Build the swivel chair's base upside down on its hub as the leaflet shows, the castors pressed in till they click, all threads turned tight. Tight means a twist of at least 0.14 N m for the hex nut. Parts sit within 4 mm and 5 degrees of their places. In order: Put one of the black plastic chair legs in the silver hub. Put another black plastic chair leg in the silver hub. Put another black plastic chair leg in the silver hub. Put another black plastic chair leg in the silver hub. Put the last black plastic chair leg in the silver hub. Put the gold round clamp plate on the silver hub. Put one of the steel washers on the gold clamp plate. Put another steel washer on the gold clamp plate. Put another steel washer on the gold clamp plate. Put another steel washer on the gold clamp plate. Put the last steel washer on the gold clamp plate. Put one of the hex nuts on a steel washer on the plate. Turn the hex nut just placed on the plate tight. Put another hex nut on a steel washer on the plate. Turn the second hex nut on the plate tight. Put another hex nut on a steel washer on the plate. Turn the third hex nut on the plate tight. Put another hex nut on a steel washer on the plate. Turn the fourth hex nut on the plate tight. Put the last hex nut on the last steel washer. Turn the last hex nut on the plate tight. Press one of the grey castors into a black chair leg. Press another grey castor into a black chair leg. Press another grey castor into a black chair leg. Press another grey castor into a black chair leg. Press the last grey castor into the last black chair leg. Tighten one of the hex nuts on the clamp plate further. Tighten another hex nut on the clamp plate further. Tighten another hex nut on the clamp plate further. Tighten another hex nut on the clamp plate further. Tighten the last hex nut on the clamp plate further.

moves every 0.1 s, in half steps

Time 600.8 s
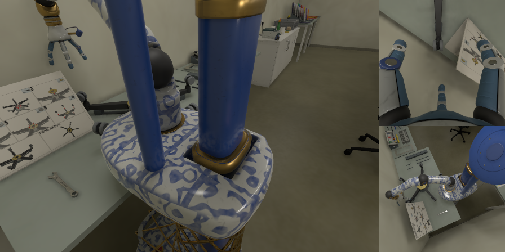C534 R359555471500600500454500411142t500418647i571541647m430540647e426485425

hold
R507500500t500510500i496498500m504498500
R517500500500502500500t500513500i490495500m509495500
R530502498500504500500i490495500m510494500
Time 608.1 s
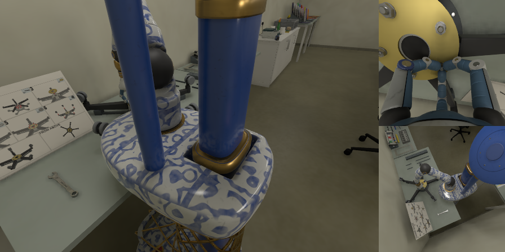C534 R421610468500600500423500436007t500489632i510506632m489507632e447478433

R500500500500522500500
R500500500500510500500t500517486i478488477m523486477
Rt500519484i476486473m526485473
Rt500521481i474485469m528483469
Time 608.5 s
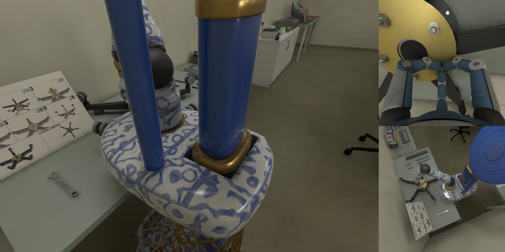C534 R421610468500600500417500444007t500489632i510506632m489507632e447478432

Rt500522480i473485467m528483467
R500500500500504500500
R500500500500520500500
R500498500500536500500
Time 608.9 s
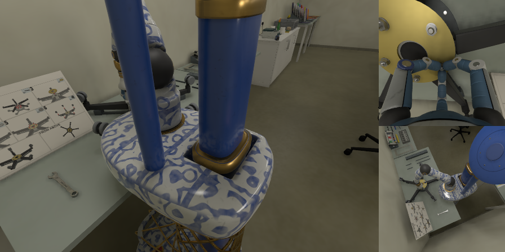C534 R421610468500600500412500452007t500489632i510506632m489507632e446478432

R500498500500544500500
R500498500500546500500
R500498500500548500500
R500498500500546500500
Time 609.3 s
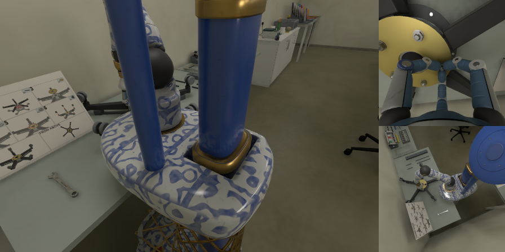C534 R421610468500600500401500483007t500489632i510506632m489507632e443478430

R501498502500534500500
R501498502500522500500
hold
hold
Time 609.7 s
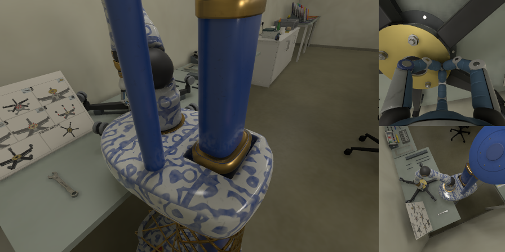C534 R421610468500600500400500496008t500489632i510506632m489507632e442478430

R500500500501502502500t500517486i477487476m523485477
R500498500t500506496i490495493m509494494
R501498502500502500500t500499500i500500501m500500501
Ri501501500m499501500
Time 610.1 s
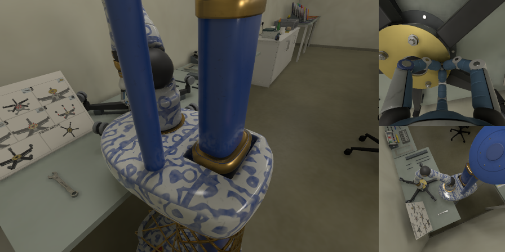C534 R421610468500600500400500496008t500489632i511506633m489508633e442478430

Rt500498500i502501500m498501500
Rt500497500i502501499m497501499
Rt500494500i504503499m496502499
Ri504503499m497501500
Ri503502500
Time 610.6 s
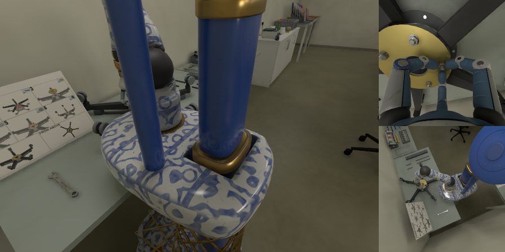C534 R421610468500600500400500497018t500483632i515508632m485510632e442478430

hold
hold
Rt500500501
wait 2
R499480498t500497500i502501500m497501500
R505464497500502500500
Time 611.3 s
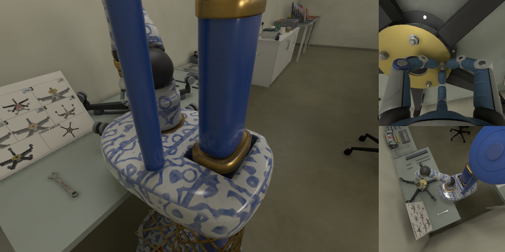C534 R421609468500600500400500497021t500482633i516509633m484510633e443477429

R538466488500508500500t500498500
R569480480500514500500m499500500
R577500477500518500500
R567518480500516500500
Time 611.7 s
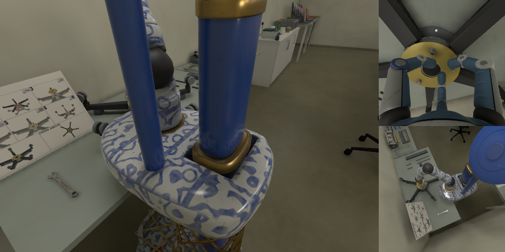C534 R432604465500600501400499505025t500479633i518510633m482510633e449472425

R540530487
R515530494
R502520499
R500508500500502500500
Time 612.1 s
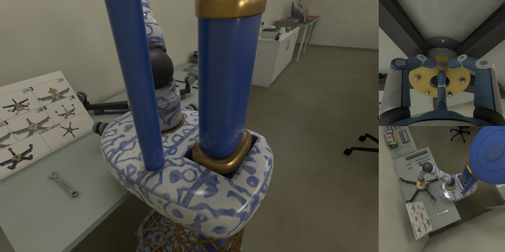C534 R437610463500600500400500509025t500479633i518510633m482510633e451474429

R500500500
hold
hold
hold
R498500501500496500500
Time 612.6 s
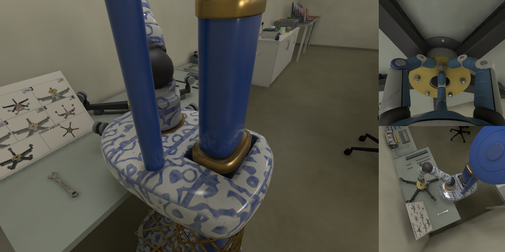C534 R437610463500600500400499510025t500479633i518510633m482510633e450474429

R498500501500480500500
R500500500500464500500
R502500499500456500500
R500500500500456500500
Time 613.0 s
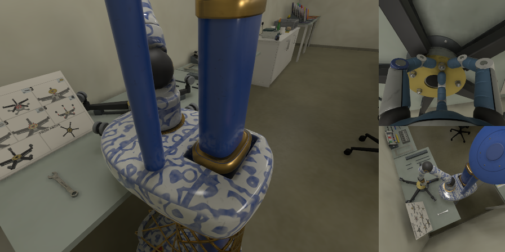C534 R437610463499600500401499484025t500479633i518510633m482510633e452474430

R500500500500472500500
hold
R500500500500498500500
Rt500503500i498499500m502499500
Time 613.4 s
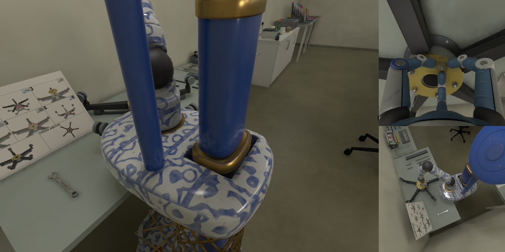C534 R437610463499600500403499475025t500480633i518510633m482510633e453474430

Rt500506500i496498500m504498500
Rm504498500
Rt500504500i496498500m504498500
Rt500504500i496497500m504498500
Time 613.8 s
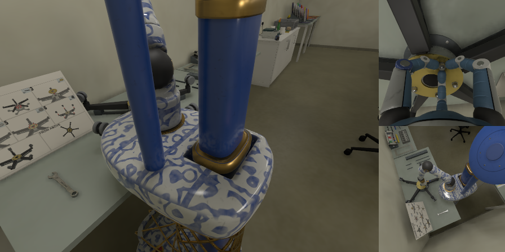C534 R437610463499600500403499475014t500486633i514508633m486508633e453474430

Rt500504500i496497500m504498500
Rt500504500i496497500m504497500
Rt500500499i498499500m501500500
Rt500509493i488493490m512493490
Rt500518485i478487477m522487477
R500500500500504500500t500523479i472484466m528484466
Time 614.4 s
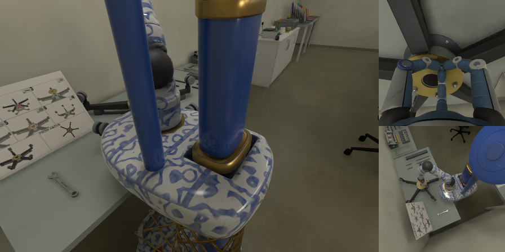C534 R437610463499600500403499475007t500489632i510506632m489506632e453474430

R500500500500520500500i472484467m528484467
R500500500500534500500t500522480
R499500498500534500500
R499500498500524500500i471484466
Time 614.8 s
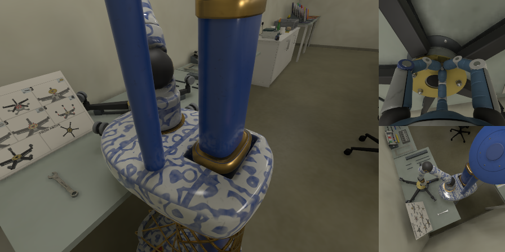C534 R437610463500600500400500493008t500489632i511505633m490507632e452474429

Re487500495
hold
hold
hold
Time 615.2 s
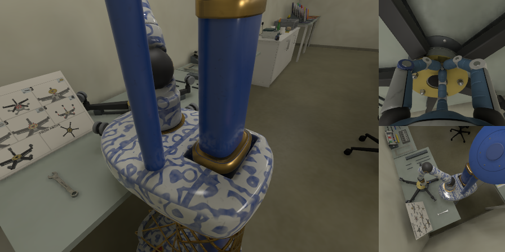C534 R437610463500600500400500497008t500489632i512505633m490507632e450474429

R500500500500500500500
hold
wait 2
Rt500515489i479489481m519487482
R499500498500504500500t500503499i495498498m504497498
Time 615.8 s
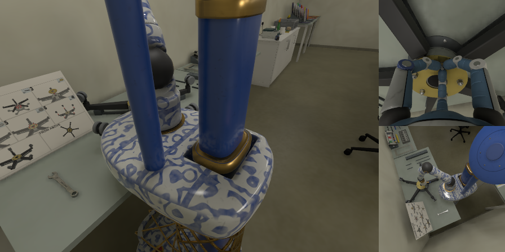C534 R437610463500600500400500496008t500489633i512505633m490507633e451474429

Rt500499500i501500500m499500500
Rt500498500i501501500m499501500
Rt500498500i502502500m498501500
Rt500497500i503502500m498502500
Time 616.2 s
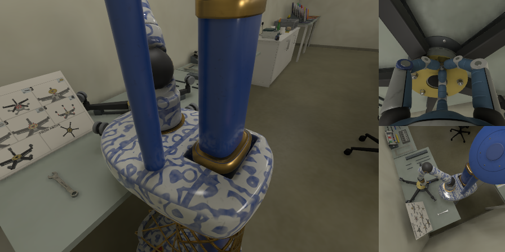C534 R437610463500600500400500498011t500487633i513506633m489508633e450474429

Rt500494500i504503500m495503500
Ri503502500m496502500
Rt500497500i501502500m497500500
hold
Rt500501500
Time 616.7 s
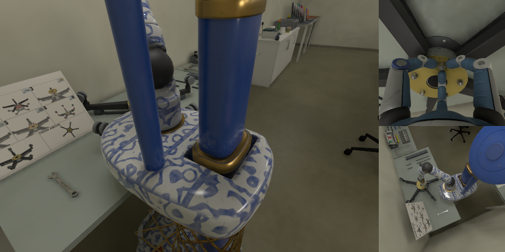C534 R437610463500600500400500498020t500482633i516509633m484509633e450474429

hold
hold
R500480500t500497500i502501500m498501500
R503464505502502499500t500497500
R524466530502510499500
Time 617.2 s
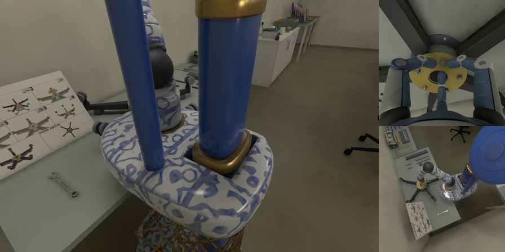C534 R438605464500600501400500499024t500480633i517510633m483510633e451472426

R542480556500516500500
R547502567500520500500
R540518557499518498500
R521528534
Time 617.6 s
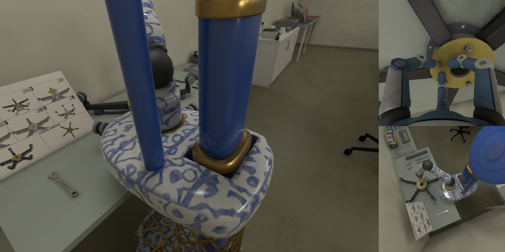C534 R446606476500600500401500512025t500479633i517510633m482510633e455474431

R509530513
R501520502
hold
hold
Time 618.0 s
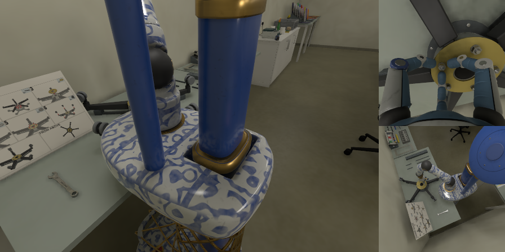C534 R447610477501600500401501512025t500479633i517510633m482510633e455477435

hold
R500500500
R500500500500502500500
hold
R500500500500504500500
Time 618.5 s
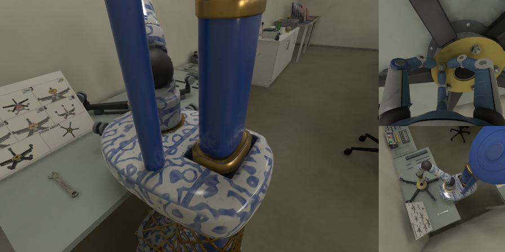C534 R447610477501600500401501513025t500479633i517510633m482510633e455477435

Rt500504500i497498500m503498500
Rt500506500i495497500m505497500
hold
Rt500505500i495497500m505497500
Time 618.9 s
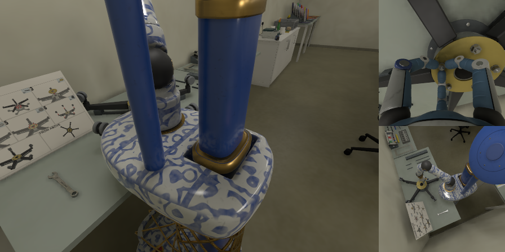C534 R447610477501600500401501514014t500485633i513507633m487508633e455477435

Rt500504500i495497500m505497500
Rt500504500i495497500m505497500
Rt500505500i499500499m500500499
Rt500504497i492496494m508496494
Rt500513488i480489481m520489481
Rt500520481i472484469m528484469
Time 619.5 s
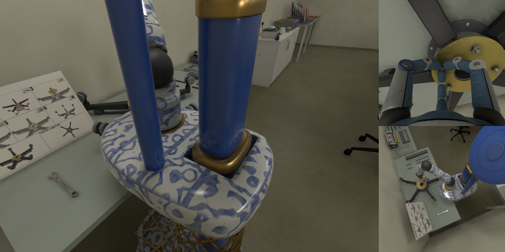C534 R447610477501600500401501514007t500489632i510506633m489506633e455477435

R500500500500504500500t500521480i472484467m529483467
R500500500501520502500
R500500500501536502500t500522480i471483466m530483466
R500500500500534500500
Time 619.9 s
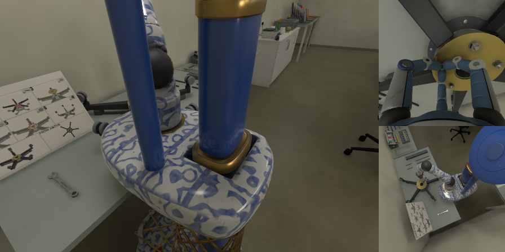C534 R447610477500600500403500523007t500489632i510506633m489507633e454477434

R500500500500522500500i470484465
hold
R500500500500504500500
hold
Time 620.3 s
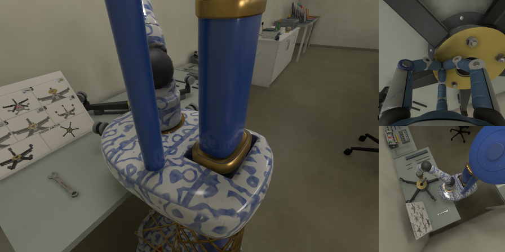C534 R447610477500600500406500535007t500489633i511505633m489507633e453477434

hold
Rt500512491i482490485m518489485
Rt500500499i499500500m501500500
Rt500499500i501500500m499500500
Rt500498500i501501500m498501500
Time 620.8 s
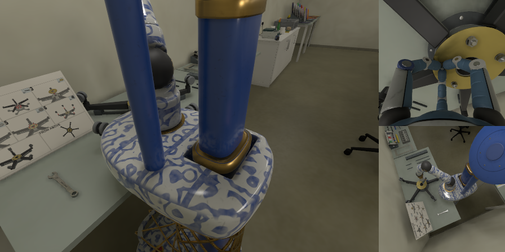C534 R447610477500600500407500536009t500488632i512506634m489507634e453477434

Rt500497500i502501500m498501500
Rt500497500i502502500m498501500
Rt500495500i505504499m495503499
Ri503503499m496502499
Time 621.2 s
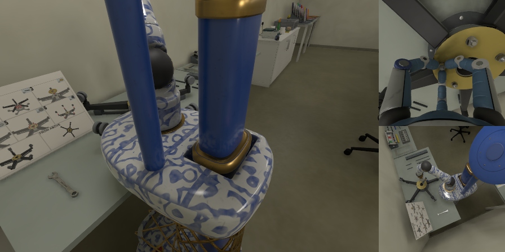C534 R447610477500600500407500536017t500484633i515508633m485509633e453477434

Rm498501499
hold
Rm500499500
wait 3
R500480500t500497500i502501500m498501500
R495464503
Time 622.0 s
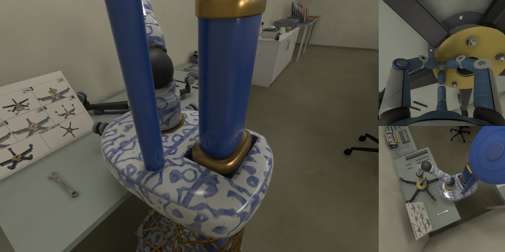C534 R447609477500600500407500536021t500481633i516509633m484509632e453477433

R476466529500496500500t500498500
R457480557500494500500
R451502566500492500500
R457518557500494500500
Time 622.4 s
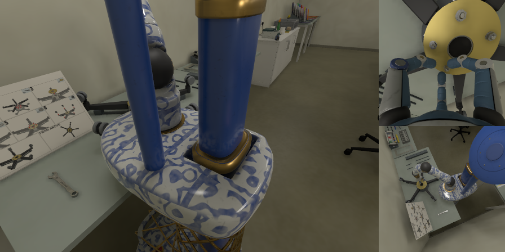C534 R441604485500600500406500533025t500479633i517510633m482510632e451479435

R475530535500496500500
R489532512
R498520501
hold
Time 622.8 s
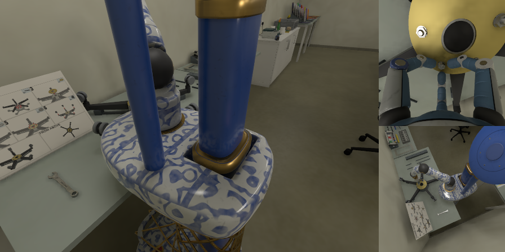C534 R436610491500600500405501531025t500479633i518510633m482510632e448484439

hold
R502500499
hold
hold
hold
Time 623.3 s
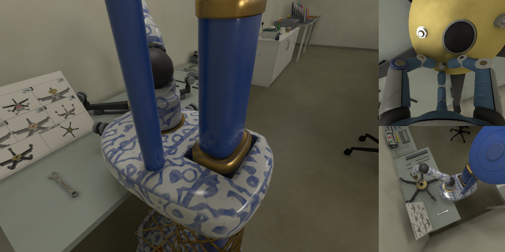C534 R436610491500600500405500531025t500479633i518510633m482510632e448484439

R500502500500496500500
R502502499500482500500
R502502499500464500500
R500500500500456500500
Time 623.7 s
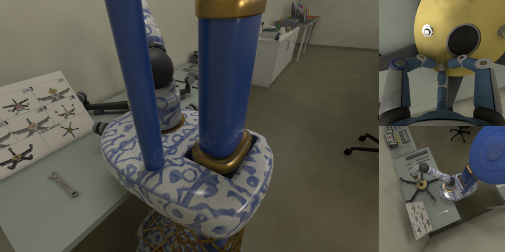C534 R437610490500600500402500518025t500479633i518510633m482510632e450484440

R498500501500456500500
R500498500500472500500
hold
hold
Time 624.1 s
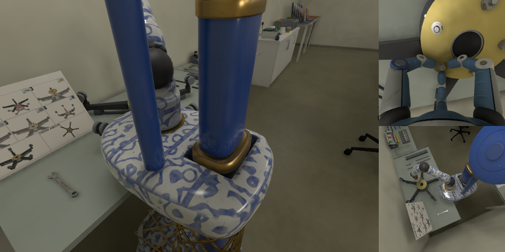C534 R436610490500600500400500497025t500479633i518510633m482510632e452484440

Rt500503500i498498500m502499500
Rt500506500i496497500m504498500
Rm504498500
Rt500504500i495498500m504498500
Rt500504500i495498500m504498500
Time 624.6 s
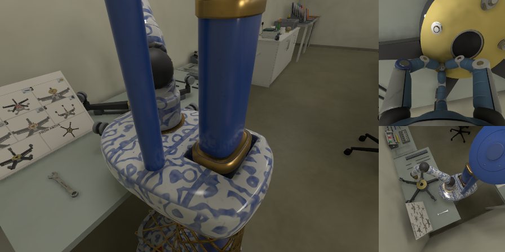C534 R436610490500600500400500498015t500485633i514508633m486508633e452484440

Rt500504500i495498500m504498500
R500500500t500504500i495497500m504498500
Rt500504497i494496496m506497496
Rt500513489i483490483m517490484
Rt500520481i474485469m526485471
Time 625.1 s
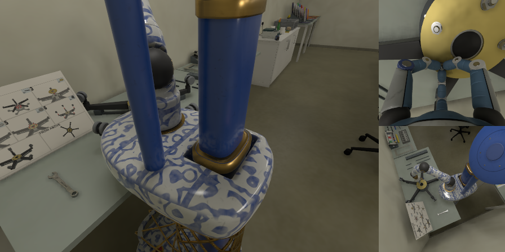C534 R436610490500600500400500498008t500489633i510506633m489506633e452484440

R500500500500502500500t500522480i472484466m528484468
R500500500500518500500
R500500500500536500500
R500500500500534500500
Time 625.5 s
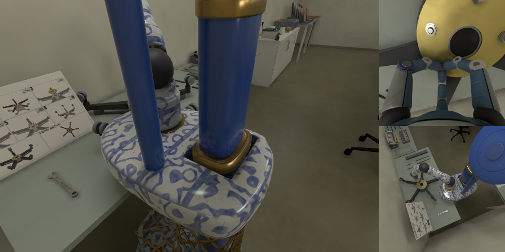C534 R436610490500600500401500513007t500489632i510506633m489507632e450484440

R500500500500522500500
hold
R500500500500504500500
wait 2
Rt500512491i483490485m517490486
Rt500501500i499500500m501500500
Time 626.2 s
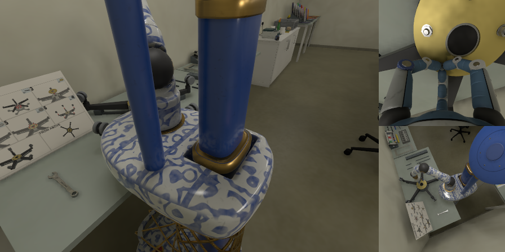C534 R436610490500600500402500519007t500489632i510506633m489507632e450484440

Rt500499500i501500500m499500500
R500500500t500498500i501501500m498501500
Rt500497500i502501500m498501500
Rt500497500i502501500m498501500
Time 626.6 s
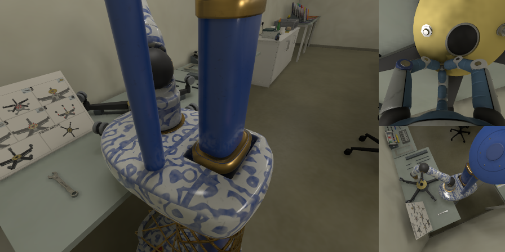C534 R436610490500600500402500520011t500487632i512507633m488508632e450484440

Rt500495500i505503500m496502500
Ri503502500m497501500
hold
hold
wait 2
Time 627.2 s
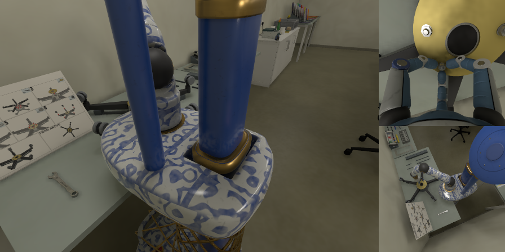C534 R436610490500600500402500520020t500482632i515509633m484509633e450484440

R500480500t500497500i502501499m498501500
R493464497500498500500
R464464487500492500500i502501500
R432480477500484500500e465490475
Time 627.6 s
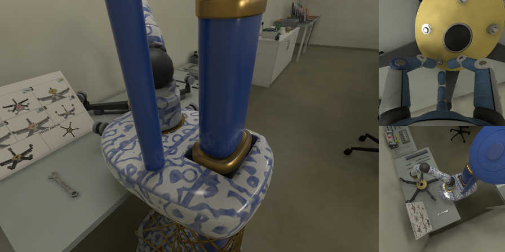C534 R434605489500600500402500517024t500479632i517510632m483510633e449481437

R424500475500480500500
R433518478500482500500
R462528488
R487530495
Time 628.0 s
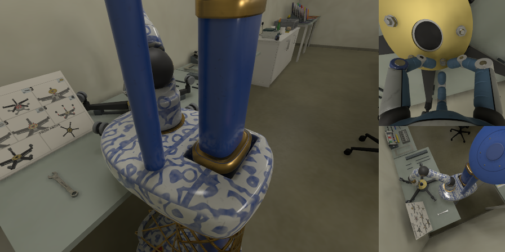C534 R421607485500600500400500506024t500479632i517510633m482510633e442483435

R499520498
hold
hold
hold
hold
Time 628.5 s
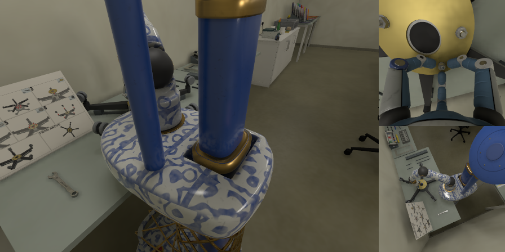C534 R420610485500600500400500506024t500479632i517510633m482510633e441485436

R501500502500498500500
hold
hold
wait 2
R500500500500498500500
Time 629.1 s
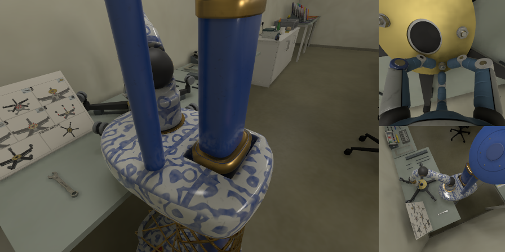C534 R420610485500600500400500505024t500479632i517510633m482510633e441485436

R500500500500488500500
R500500500500478500500
R500500500500484500500
R500500500500494500500
